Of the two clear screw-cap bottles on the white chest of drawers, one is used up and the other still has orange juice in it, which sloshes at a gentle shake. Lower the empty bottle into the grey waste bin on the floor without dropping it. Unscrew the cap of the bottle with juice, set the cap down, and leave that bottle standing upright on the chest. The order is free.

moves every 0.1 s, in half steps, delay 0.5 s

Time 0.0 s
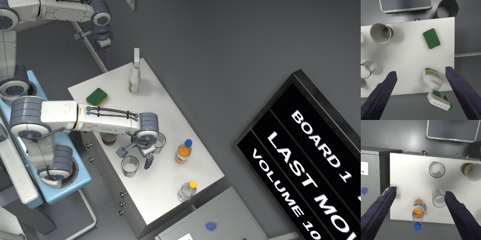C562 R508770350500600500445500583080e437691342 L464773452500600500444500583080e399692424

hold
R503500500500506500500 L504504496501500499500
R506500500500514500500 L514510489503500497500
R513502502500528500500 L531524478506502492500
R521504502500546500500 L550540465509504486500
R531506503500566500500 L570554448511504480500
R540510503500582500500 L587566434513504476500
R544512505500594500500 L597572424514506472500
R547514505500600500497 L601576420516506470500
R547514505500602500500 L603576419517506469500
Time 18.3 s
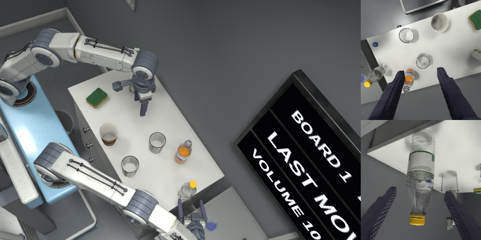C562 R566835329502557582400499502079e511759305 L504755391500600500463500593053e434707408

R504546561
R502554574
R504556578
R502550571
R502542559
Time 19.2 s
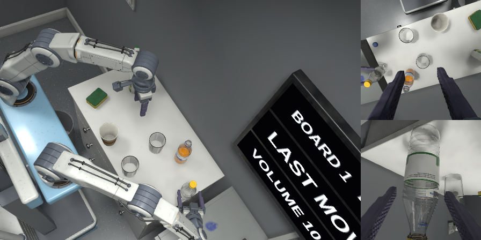C562 R567845342502557582400499502079e514761310 L504755391500600501463500593053e434707408

R500500503
hold
R501500501500500500477
R500500500
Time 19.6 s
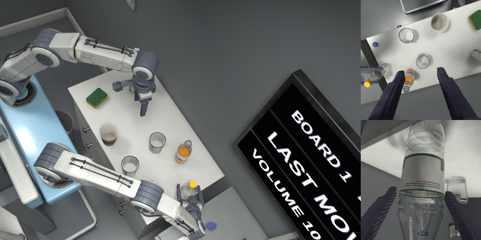C562 R567850349502557582400499502079e516763314 L504755391500600500463500593053e434707407

hold
hold
R500500500500500500494
hold
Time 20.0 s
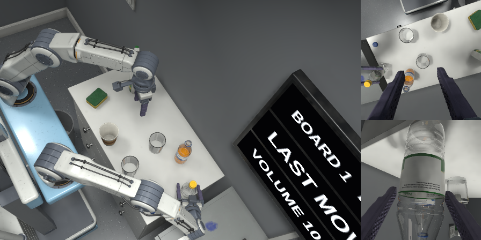C562 R567850349502557582400499502077e516763315 L504755391500600500463500593053e434707408

hold
R497492503
R494482508
R486460517
R476438527500498500500
R457422539500494500500
R437414553500490500500
R415414567500486500500
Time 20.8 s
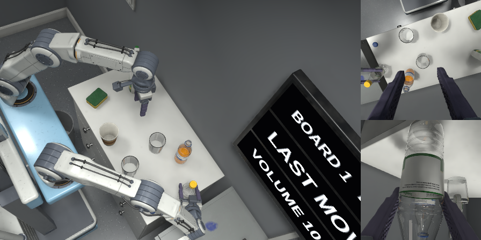C562 R567850349502557582400499502060e516763315 L504755391500600500463500593053e434707408

R399416574500482500500
R390420580500482500500
R388422580501480501500
R386422581501480501500
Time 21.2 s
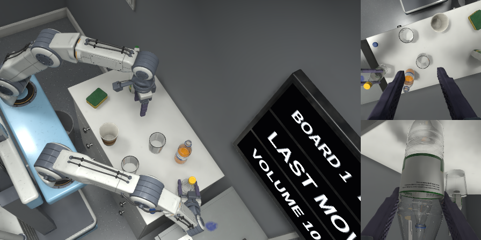C562 R564842353501557582400500502060e514753317 L504755391500600501463500593053e434707408

R386422581501480501500
R385420582500480500500
R383420581500480500500
R385422582500482500500
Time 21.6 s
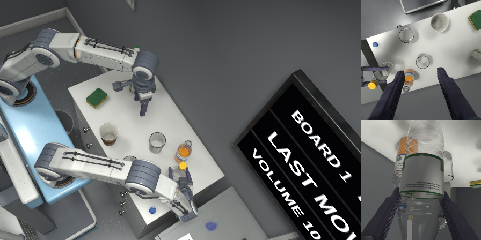C562 R550829363495558582400500494060e509735323 L504755391500600501463499593053e434707407

R388424580501482501500
R393428577501482501500
R402432571501482501500
R419446557501486501500
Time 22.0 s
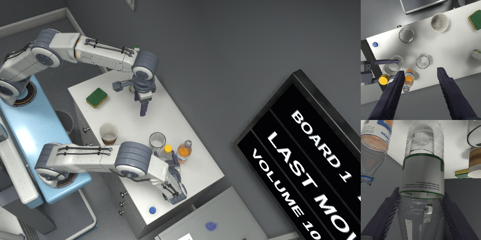C562 R533817376487557581401500485060e500720331 L504755391500600501463499593053e434707407

R437460542501490501500
R462476524
hold
R493494504500498500500
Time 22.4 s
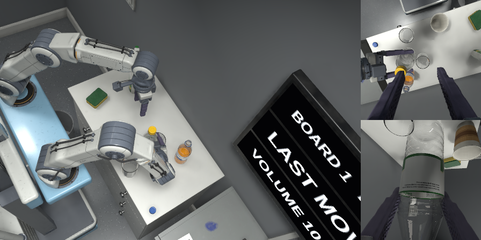C562 R515805389480558579403500475060e488707340 L504755391500600501463499593053e434707407

hold
R500500500
hold
L500502500
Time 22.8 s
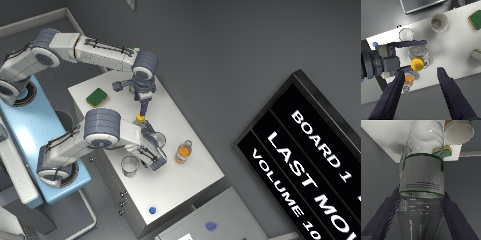C562 R504798396474557578405500469060e478701344 L504755391500600501463499593053e434707407

L503514500
L503532500
L504556499
L503574497
L501576499
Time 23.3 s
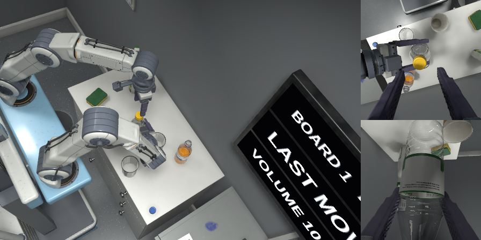C562 R503797397474557578405500468060e478701344 L504755391500600500463500593053e434707408

L501568499
L500552500
L500536500
L499522499
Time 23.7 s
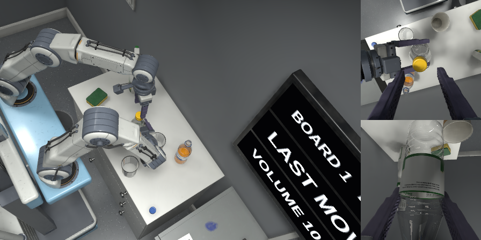C562 R503797397474557578405500468060e478701344 L505761391500600501463499593053e434706408

hold
hold
L500500500
hold
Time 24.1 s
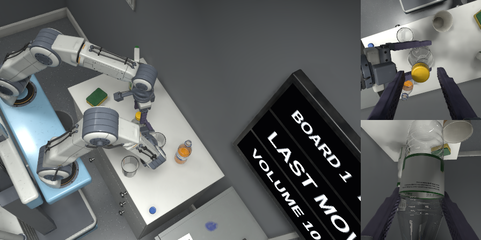C562 R503797397474557578405500468060e478701344 L505771391500600501463499593053e434706408

L500498500500500500460
L500498500500500500460
L500500500500500500460
hold
hold
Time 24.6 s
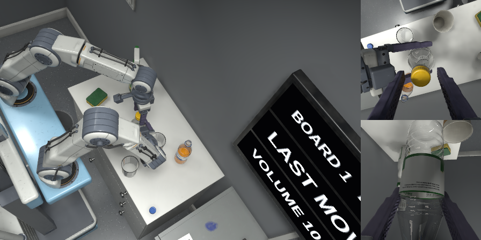C562 R503797397474557578405500468060e478701344 L505773391500600500463500593053e434706408

hold
hold
hold
R500500500500500500520
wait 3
R500496497
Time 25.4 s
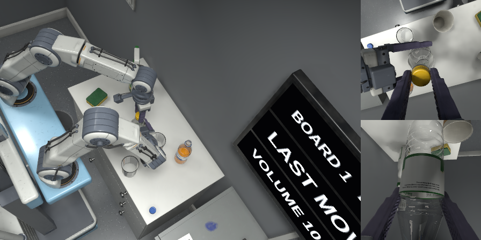C562 R503797397474557578405500468060e478701344 L505773391500600500463500593030e434706408

R501490490
R507480476 L497500506500498500500
R513468459 L491502517500496500500
R522456442 L483506537500492500500
R526444427500500497500 L473510561500488500500
R533434417499502496500 L460514585500482500500
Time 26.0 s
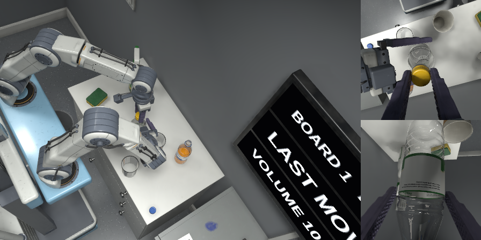C562 R503797397474557578405500468080e478701344 L505773391500600500463500593030e434706408

R540426413496504490500 L450520606500478500500
R550418414493506482500 L441524620500474500500
R560410418490510473500 L437524630500472500500
R569404424488512465500 L432524631500470500500
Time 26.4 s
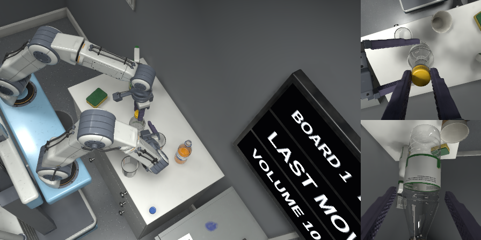C562 R506792390474557578405500468080e476700342 L504774394500600500461500592030e432705409

R577400427485516459500 L427526628501470501500
R581396431483516455500 L421528622501470501500
R584394431482518453500 L413528619501468501500
R585392433482518453500 L407528617501466501500
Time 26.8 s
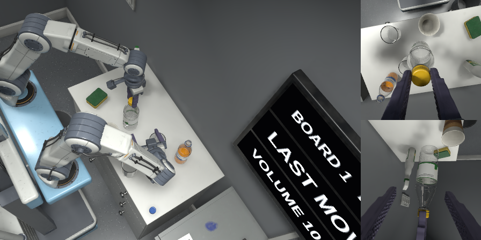C562 R512781377479560577405505471080e470697337 L496777410500600500450500587030e425700415

R585390433483518452500 L404530614500466500500
R587388431483518452500 L402532608500464500500
R585388430483518452500 L396532602501464501500
R585388430483518452500 L392532598501462501500
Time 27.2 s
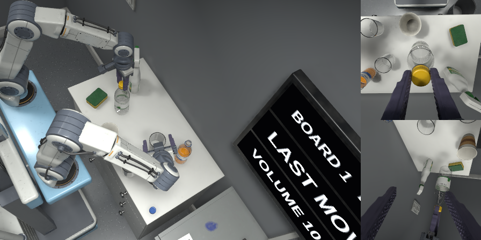C562 R524765366500568573406524477080e460694336 L485781430500600500437500577030e416696421

R584388431483518452500 L390534594501460501500
R580392436485518456500 L388536588501458501500
R573400440486516457500 L382538582501458501500
R558418448489514466500 L376540574501456501500
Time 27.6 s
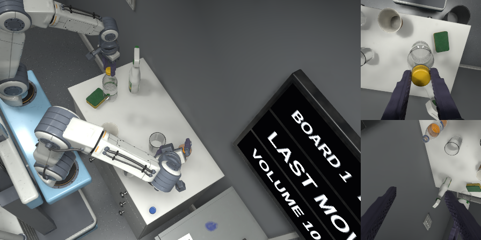C562 R538748355524572565413545483080e454692337 L470786447500600499423501564030e407694425

R544438462492510474500 L374540565501456501500
R527460476494506483500 L369540555501454501500
R516478487 L367540547501454501500
R506490494 L367542541501452501500
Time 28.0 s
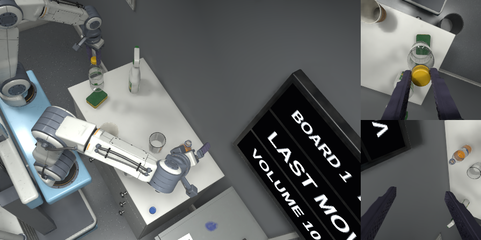C562 R551731345547568556425564485080e452692336 L453791462500600499411501546030e400692427

L365542540501452501500
L367544538500450503500
L367544536500448503500
L367546530500448503500
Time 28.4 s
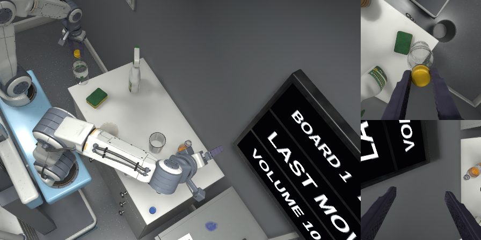C562 R557722339559563550434573486080e453692336 L433798472500600499403500524030e395692427

L368546526501448501500
L375544519501452501500
L387542513501456501500
L407534508500464503500
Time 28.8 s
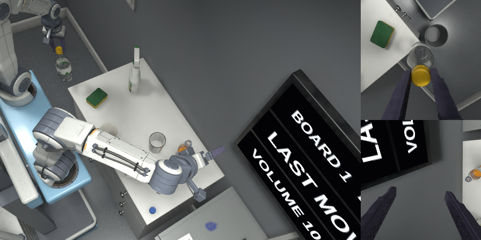C562 R558721338560563550435574486080e453692336 L412804478501600500400501498030e391691428

L429526505500472503500
L453516504500482503500
hold
L489502500500496500500
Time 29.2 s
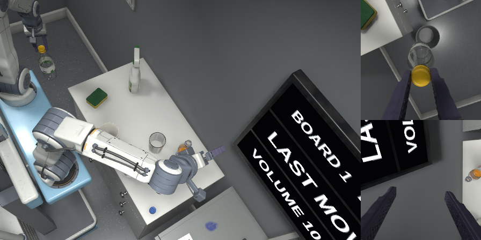C562 R558721338560563550435574486080e453692336 L392811482501600500404501471030e389692433

hold
hold
L500500500
hold
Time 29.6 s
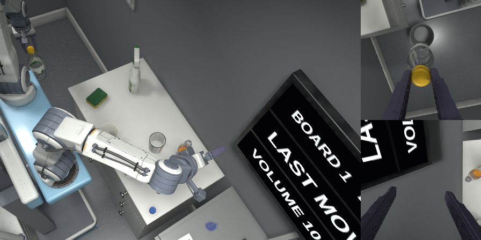C562 R558721338560563550435574486080e453692336 L381816483500600500410500457030e385693438

R500502500 L500502500
R500506500 L500506500
R500512500e499514501 L500514500e500514500
R500522500e500524500 L500522500e501524499
R500530500e500536500 L500530500e501534496
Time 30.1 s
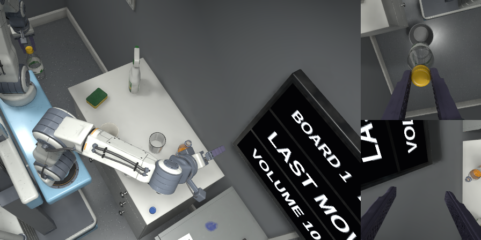C562 R558721338560563550435574486080e453692336 L381816483500600500410500456030e385693439

R500540500e500542500 L500538500e501540496
R500548500e500548500 L499546501e501548499
R500556500e499554501 L500556500e500554503
R500564500e499556501 L500564500e500558508
R500566500e499556501 L500566500e499560510
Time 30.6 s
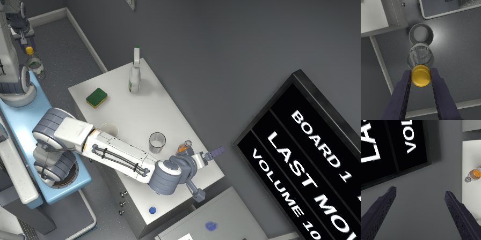C562 R558723338560563550435574486080e453694336 L381818483500600500410500456030e385695439

R500564500e499556501 L500564500e500560508
R500560500e499556501 L500560500e500558503
R500560500e499556501 L500560500e500558503
R500558500e499556501 L500558500e501558501
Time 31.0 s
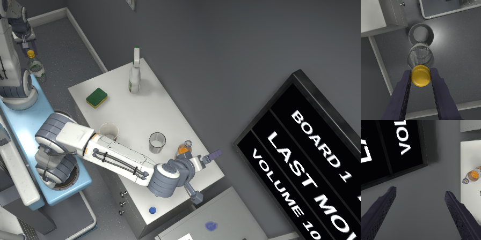C562 R558730338560563550435574486080e453701336 L381824483500600500410500456030e385702439

R500556500e500556500 L500556500e501556499
R500556500e500556500 L500556500e501556499
R499554499e500556500 L500554500e500556497
R500556500e500556500 L500556500e500556500
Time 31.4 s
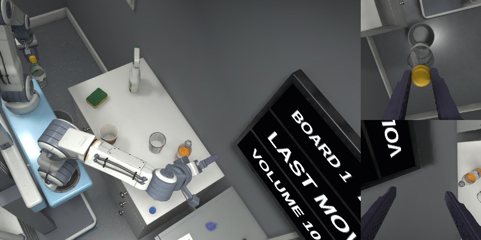C562 R558740338560563550435574486080e453709336 L381835483500600500410500456030e385711441

R500556500e500556500 L500556500e501556499
R500556500e500556500 L500554500e500556497
R500554500e500558500 L500554500e500556497
R500558500e500558500 L500556500e500558500
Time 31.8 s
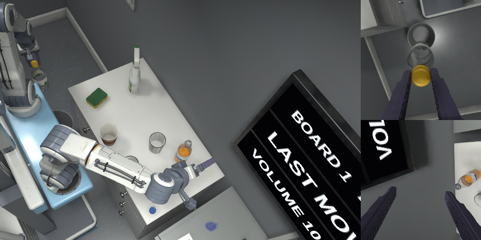C562 R558749338560562550435574486080e453718336 L381844483500600500410500456030e385720441

R500558500e500558500 L500558500e500558500
R500558500e500558500 L500558500e500558500
R500556500e500558500 L500556500e500558497
R499558499e499558501 L500558500e500558500
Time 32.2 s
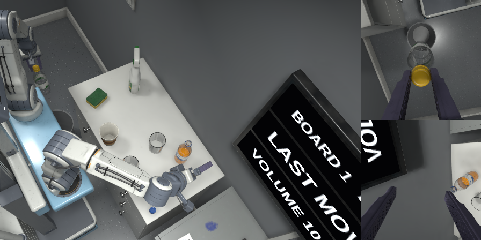C562 R558757338560563550435574486080e453727336 L381852483500600500410500456030e385729441

R499558499e499558501 L500558500e500558500
R500558500e499558501 L500558500e500558500
R500556500e500558500 L500556500e500558497
R500558500e500558500 L500558500e500558500
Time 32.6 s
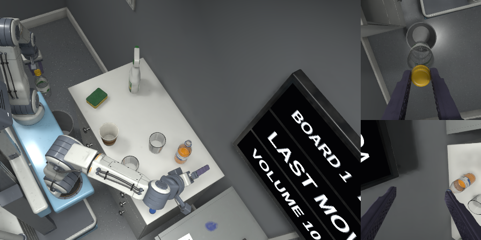C562 R558766338560563550435574486080e453736336 L381861483500600500410500456030e385738441

R500558500e500558500 L500556500e501558499
R500560500e500558500 L500558500e500558500
R500556500e500558500 L500556500e501558499
R500558500e500558500 L500558500e500558500
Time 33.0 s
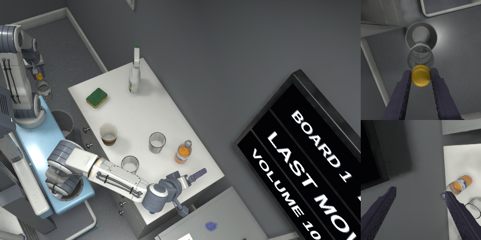C562 R558775338560563550435574486080e453745336 L381870483500600500410500456030e385747441

R500558500e500558500 L500558500e500558500
R500560500e500558500 L500560500e500558500
R500558500e500558500 L500558500e500558500
R500556500e500558500 L500556500e501558499
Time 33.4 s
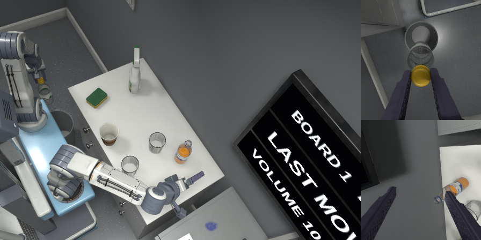C562 R558784338560563550435574486080e453754336 L381879483500600500410500456030e385756441

R500556500e500558500 L500556500e500558500
R500554500e500558500 L500554500e500556497
R500558500e500558500 L500558500e500558500
R500558500e500558500 L500558500e500558500
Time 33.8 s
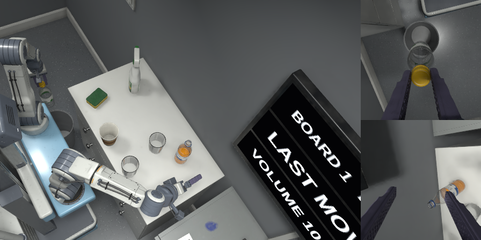C562 R558794338560563550435574486080e453763336 L381888483500600500410500456030e385765441

R500558500e500558500 L500558500e500558500
R500558500e499558501 L500558500e500558500
R500556500e500558500 L500556500e500558497
R500552500e500558500 L500550500e500556492
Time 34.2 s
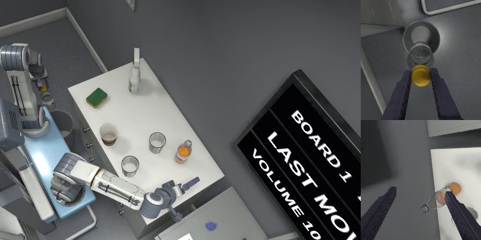C562 R558802338560563550435574486080e453772336 L381897483500600500410500456030e385774441

R500544500e500558500 L500544500e502554484
R500534500e500546500 L500534500e502544487
R500526500e500534500 L499526499e501532493
R500516500e500518500 L500516500e500518497
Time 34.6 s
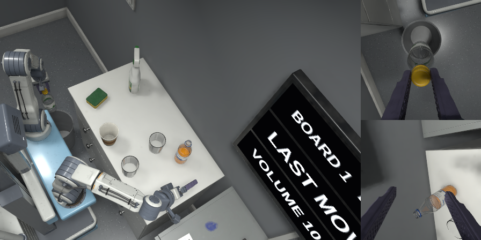C562 R558811338560563550435574486080e453781336 L381906483500600500410500456030e385783441

hold
hold
L500502500
hold
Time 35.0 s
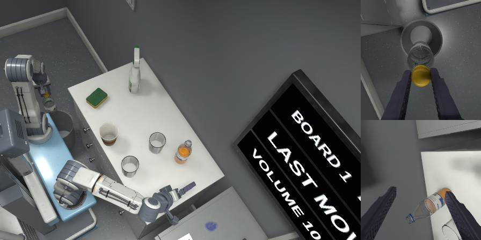C562 R558819338560563550435574486080e453790336 L381914483500600500410500456030e385791439

hold
R499504499 L500504500
R499514499e499512501 L500514500e500512500
R500528500e499528501 L500528500e500528500
